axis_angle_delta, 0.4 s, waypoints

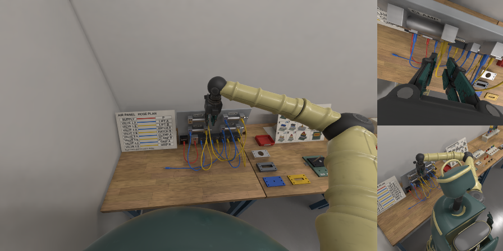R 700 -61 320, 11 2 -99, 18 -98 0, 24. Head 6 43. Camera 132 8 806, 73 7 -68, 10 -100 0

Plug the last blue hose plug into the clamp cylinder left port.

position: -10.3 6.9 -0.7; rotation: -0.05 0.12 0.99 26.3
head: -0.1 -0.1
